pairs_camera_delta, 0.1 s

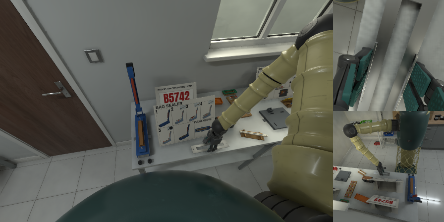R 295 238 888, 0 66 75, -19 -74 65, 54. Base. Head -8 49. Camera 849, 0 -65 -76

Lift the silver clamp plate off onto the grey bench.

position x=-1 y=+2 z=+1 rotation rx=+0.5 ry=+0.0 rz=+0.0 grip=+14 | base forward=+0 left=+0 turn_left=+0.0 | head pan=-0.1 tilt=-0.1
